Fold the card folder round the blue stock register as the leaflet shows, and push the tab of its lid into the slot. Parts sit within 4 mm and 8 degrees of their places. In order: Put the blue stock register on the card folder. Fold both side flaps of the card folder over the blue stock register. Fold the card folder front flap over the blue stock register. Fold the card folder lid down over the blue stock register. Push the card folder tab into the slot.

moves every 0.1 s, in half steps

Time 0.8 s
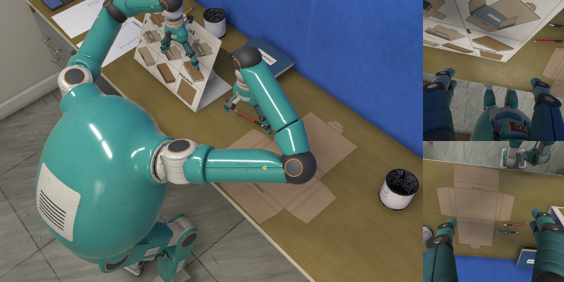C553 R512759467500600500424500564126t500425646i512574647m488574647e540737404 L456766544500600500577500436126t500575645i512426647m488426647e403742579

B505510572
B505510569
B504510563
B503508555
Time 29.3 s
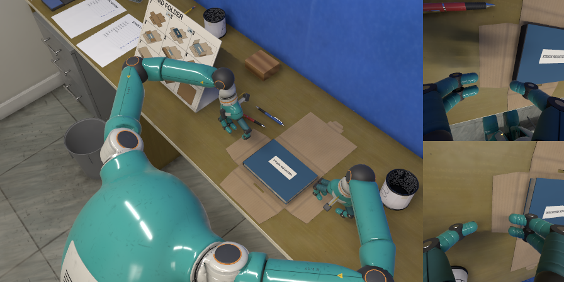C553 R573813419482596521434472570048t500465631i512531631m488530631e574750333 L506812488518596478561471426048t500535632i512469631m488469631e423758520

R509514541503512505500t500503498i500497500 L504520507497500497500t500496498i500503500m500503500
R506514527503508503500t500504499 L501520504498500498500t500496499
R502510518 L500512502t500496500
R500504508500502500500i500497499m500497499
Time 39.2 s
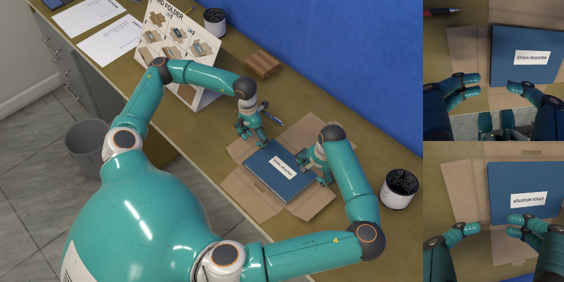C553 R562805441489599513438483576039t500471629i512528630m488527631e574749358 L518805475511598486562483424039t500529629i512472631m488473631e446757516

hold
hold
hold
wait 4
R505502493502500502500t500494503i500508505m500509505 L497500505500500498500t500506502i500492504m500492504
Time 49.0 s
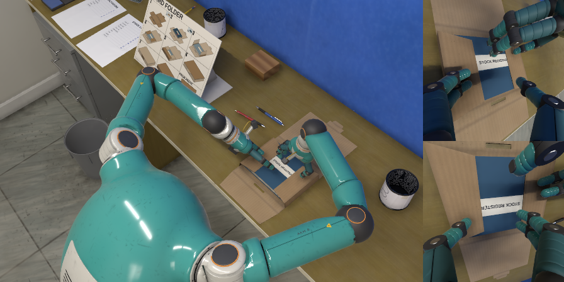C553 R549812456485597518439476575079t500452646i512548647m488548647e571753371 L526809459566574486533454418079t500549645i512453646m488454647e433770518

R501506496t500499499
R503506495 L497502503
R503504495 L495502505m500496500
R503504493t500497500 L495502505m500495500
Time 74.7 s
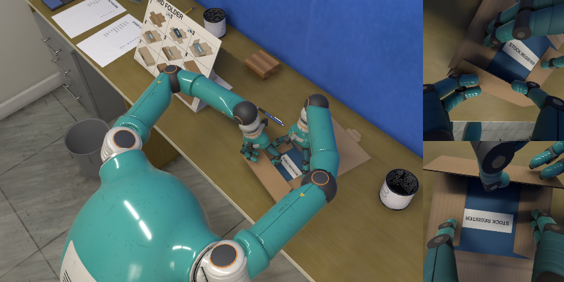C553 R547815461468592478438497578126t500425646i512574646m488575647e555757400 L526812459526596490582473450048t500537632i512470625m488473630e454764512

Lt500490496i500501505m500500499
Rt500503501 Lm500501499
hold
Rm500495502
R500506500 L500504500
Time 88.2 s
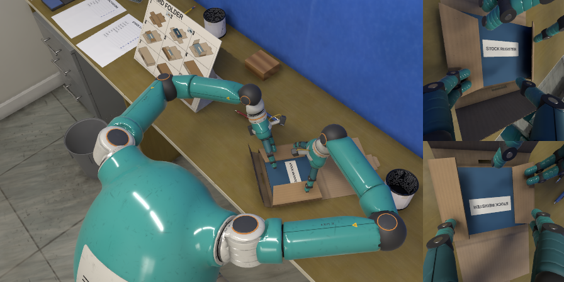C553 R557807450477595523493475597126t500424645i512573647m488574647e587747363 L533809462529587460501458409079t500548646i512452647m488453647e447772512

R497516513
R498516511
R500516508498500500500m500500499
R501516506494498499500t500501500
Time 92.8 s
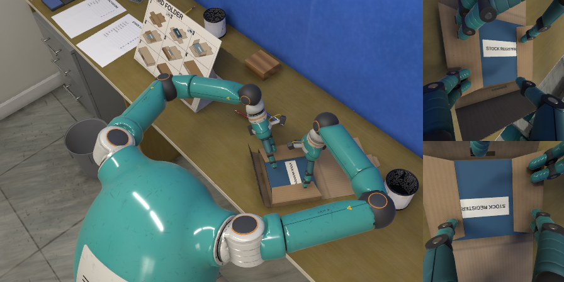C553 R556814456478597507489490599126t500426646i512573647m488574646e586752379 L533809462529587460501458409079t500548646i512452647m488452647e447772512

R501496494504500501500
R500496492
R501498487t500499500 Lm500500499
R501498485e501490487
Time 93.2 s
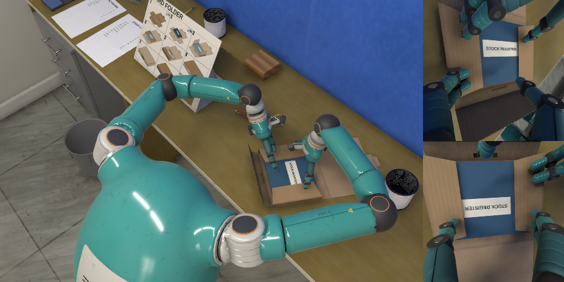C553 R556813454478597509489488599126t500427646i512573647m488574646e586751376 L533809462529587460501458409079t500548646i512452647m488452646e447772512

R501500485t500498499
R501500487 Lm500499501
R499500488t500498499 Lm500499501
R500502490
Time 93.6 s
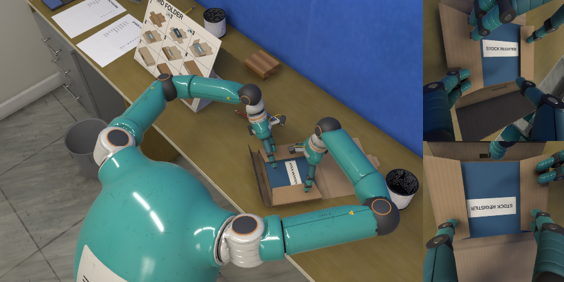C553 R556813451478597509489488599126t500426646i512573647m488574646e586750374 L533809462529587460501458409079t500548646i512452647m488453646e447773512

R499504494
R500508498
R500510500
R500510502
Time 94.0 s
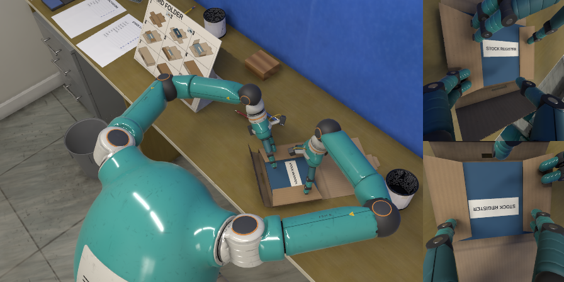C553 R556814451478597509489489599126t500424645i512573647m488574646e587750373 L533809462529587460501458409079t500548646i512452647m488453646e447773512

hold
R501506504
R501506506
R500504508t500503501
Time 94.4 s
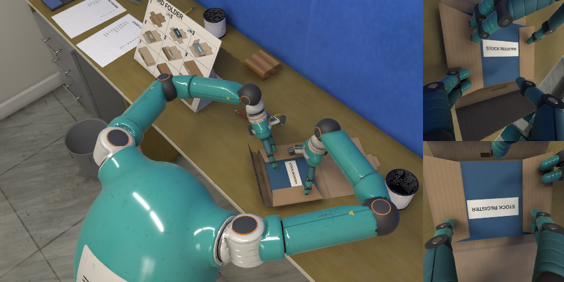C553 R556814451478597508489490599126t500422644i512573647m488574646e586751374 L533809462529587460501458409079t500548646i512452647m488453647e447773512

R500504508 Lm500498501
R502504508t500505502
R500504508t500507502
R500504510t500508503
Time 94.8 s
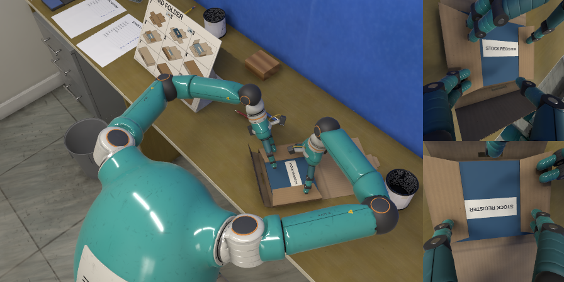C553 R556814452478597508489490599126t500420643i512573647m488574646e586751376 L533809462529587460501458409079t500548646i512452647m488452647e447773512

R500504508 Lm500499500
R499504506t500509504
Rt500510504 Lm500499499
Rt500510504
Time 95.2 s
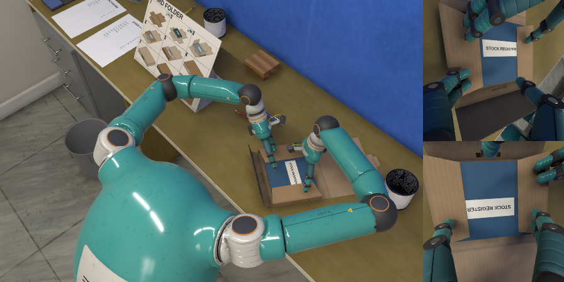C553 R556814453478597507489490599126t500422644i512573647m488574646e586751377 L533809462529587460501458409079t500548646i512452647m488452647e447773512

Rt500510504
Rt500510504
Rt500510504
Rt500510504
Rt500511504
hold
Rt500511504
R501508504
R499510504
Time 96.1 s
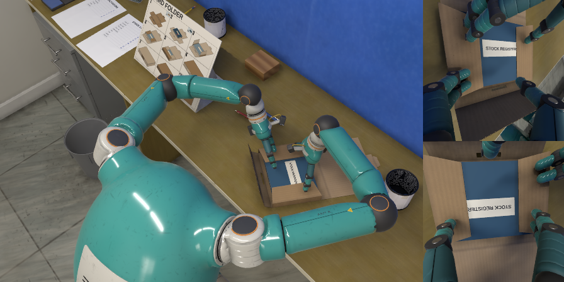C553 R556814453478597507489491599126t500424645i512573647m488574646e586751377 L533809462529587460501458409079t500548646i512452647m488452646e447773512

R499512504
R499512506t500512505
R499512506
R499512506t500513505
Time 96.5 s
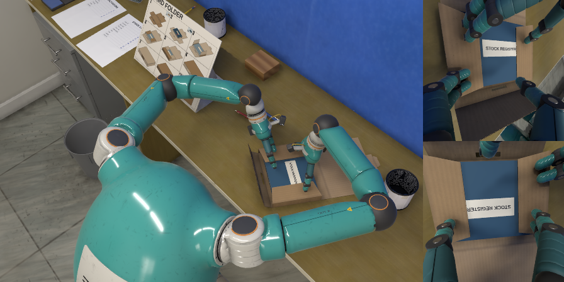C553 R556814454478597506489491599126t500423645i512573647m488574646e586751378 L533809462529587460501458409079t500548646i512452647m488452646e447773512

R499512506
R497512507t500514505
R498512509
R498512511
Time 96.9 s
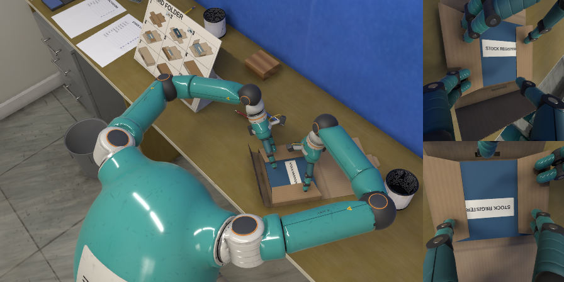C553 R555815454479598505489492599126t500422645i512573647m488574646e586751379 L533809462529587460501458409079t500548646i512452647m488452646e447773512

Rt500515505
R500510508t500516506
hold
R499510506t500517506 Lm500499501
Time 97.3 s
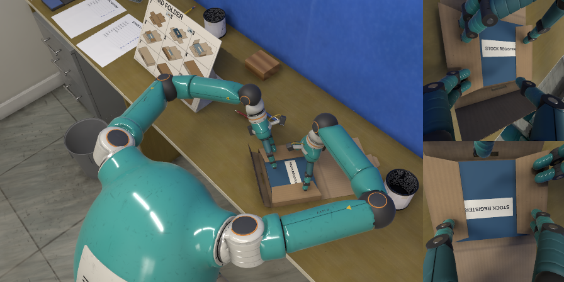C553 R555815455478597505489492599126t500422644i512573647m488574646e586752379 L533809462529587460501458409079t500548646i512452647m488452646e447773512

hold
Rt500518506
hold
Rt500518506 Lm500499500
Rt500518506
Rt500518506
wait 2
R500512508t500519506 Lm500499499
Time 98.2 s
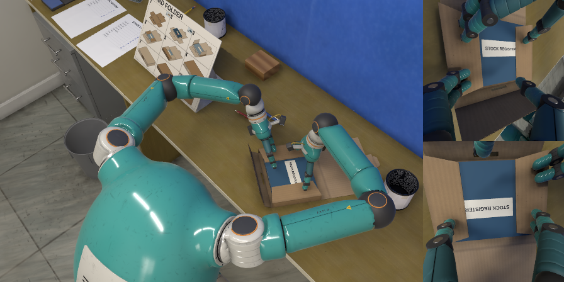C553 R555815455478598505489492599126t500423645i512573647m488574646e586752380 L533809462529587460501458409079t500548646i512452647m488452647e447773512

R500512510
R500510510
Rt500519506
hold
R499510504
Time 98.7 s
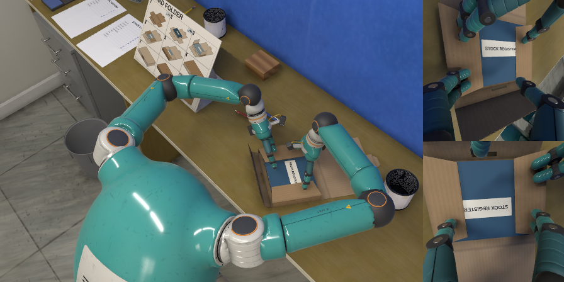C553 R555815455478598505489492599126t500424645i512573647m488574646e586752380 L533809462529587460501458409079t500548646i512452647m488452646e447773512

R500506502
R500506500
R500504498
R500504498t500514504
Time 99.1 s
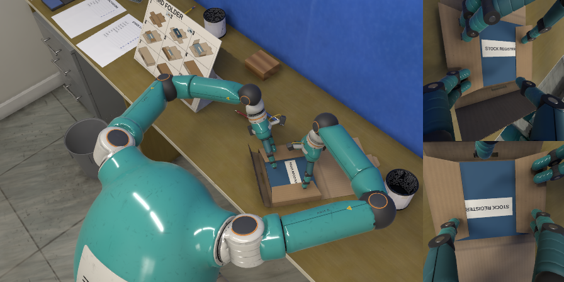C553 R555814455478597506489491599126t500430648i512573647m488574646e586751379 L533809462529587460501458409079t500548646i512452647m488452646e447773512

R500504498t500511503
R500504498504500501500t500509502
R500506500502500502500t500507502 Lm500499501
R500508500498500502500t500504501
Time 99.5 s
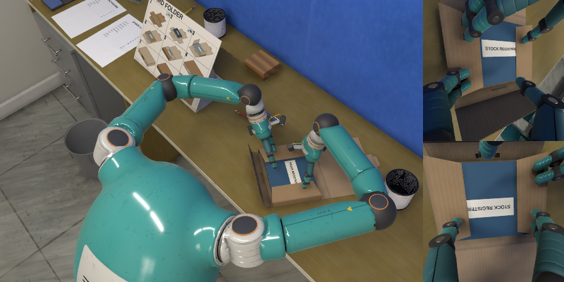C553 R556814454478597505489492599124t500433648i512573647m488574646e586751378 L533809462529587460501458409079t500548646i512452647m488452647e447773512

R502510498496500501500t500502500
R499510496496498501500t500499500
R499510496496498501500t500498499 Lm500499500
R501510496496498501500t500496499
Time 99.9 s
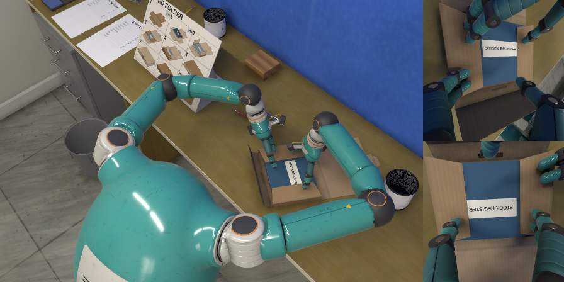C553 R555815453478597500488497599124t500432648i512573647m488574646e586752380 L533809462529587460501458409079t500548646i512452647m488453647e447773512

R501508496496498501500t500495498
Rt500495498
Rt500495498
hold
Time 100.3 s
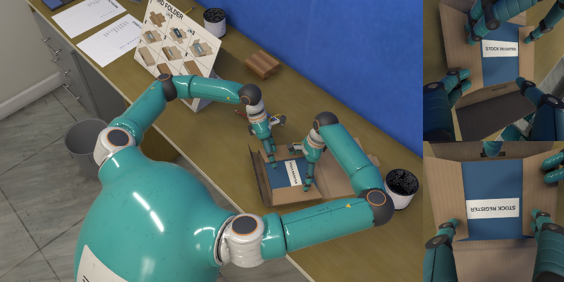C553 R556815453477597498487499599126t500427646i512573647m488574646e585752381 L533809462529587460501458409079t500548646i512452647m488453647e447773512

hold
hold
hold
R500502500
R500504502t500500501
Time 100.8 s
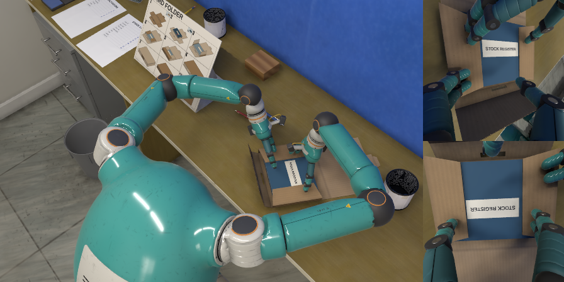C553 R556815453477597499487498599126t500426646i512573647m488574646e586752381 L533809462529587460501458409079t500548646i512452647m488453647e447773512

R498506502498500500500t500501501 Lm500499499
R498506502 L500500502
L499492504502502500500m500500499
Rt500501500m500499501 L496482509506504499500m500501500
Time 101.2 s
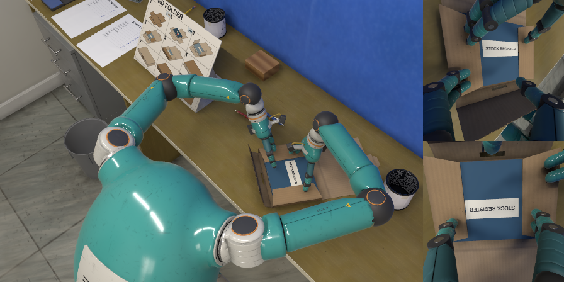C553 R555816453477597498487499599126t500426646i512573647m488575646e585752382 L533809463529587460500459409079t500548646i512452647m488452646e447772512

L488470517513506495500
Rt500501500 L480462527519508492500m500500501
Rt500501500 L471464533520510489500
Rt500501500m500498501 L464470539522512489500e457466518
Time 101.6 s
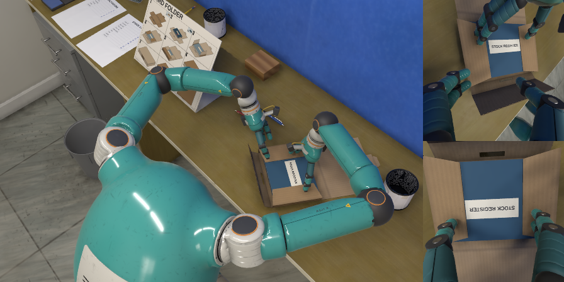C553 R555816453477597498487499599126t500425645i512573647m488575646e585752382 L527801469533590471492472404079t500548646i512452647m488452647e443767515

Rt500501500 L460478540524514488500
L456484539524514488500
Rm500498501 L449498536522512487500
Rt500501501 L444506533521510485500
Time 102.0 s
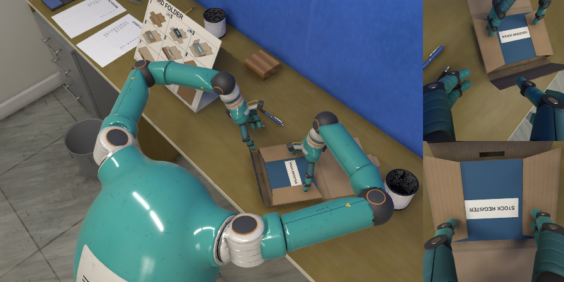C553 R555816453477597498487499599126t500426645i512573647m488575646e585752382 L517798478540590484480491402079t500548646i512452647m488452647e430762519

L449514526519510485500
Rt500502501m500497501 L463518517519508485500
L489528513514506489500
L509540512508504492500
